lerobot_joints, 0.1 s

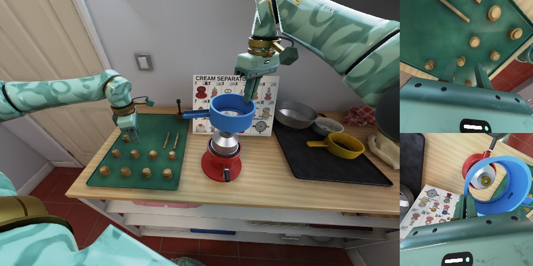R joints 113 -10 -80 40 -137 136 128, 550 38 304, 0 0 -100, -80 60 0, 4. L joints 124 80 -121 114 -119 101 -48, 402 412 128, 0 0 -100, -77 -64 0, 42. Torso joints 323. Base. Head 23 43. Camera 148 32 504, 67 28 -68, 39 -92 0
{"right_j1.pos": 113.0, "right_j2.pos": -9.7, "right_j3.pos": -79.6, "right_j4.pos": 40.3, "right_j5.pos": -136.7, "right_j6.pos": 135.8, "right_j7.pos": 127.9, "right_grip.pos": 4, "left_j1.pos": 124.1, "left_j2.pos": 79.7, "left_j3.pos": -120.6, "left_j4.pos": 114.3, "left_j5.pos": -119.0, "left_j6.pos": 101.1, "left_j7.pos": -48.3, "left_grip.pos": 38, "t1.pos": 323.0, "forward.pos": 0.0, "left.pos": 0.0, "turn_left.pos": 0.0, "pan.pos": 22.7, "tilt.pos": 43.0}

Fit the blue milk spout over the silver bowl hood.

{"right_j1.pos": 109.4, "right_j2.pos": -7.4, "right_j3.pos": -80.2, "right_j4.pos": 46.6, "right_j5.pos": -134.9, "right_j6.pos": 131.3, "right_j7.pos": 134.4, "right_grip.pos": 0, "left_j1.pos": 125.1, "left_j2.pos": 79.7, "left_j3.pos": -121.5, "left_j4.pos": 114.4, "left_j5.pos": -118.9, "left_j6.pos": 101.1, "left_j7.pos": -48.3, "left_grip.pos": 38, "t1.pos": 322.3, "forward.pos": 0.0, "left.pos": 0.2, "turn_left.pos": 0.0, "pan.pos": 22.7, "tilt.pos": 43.0}
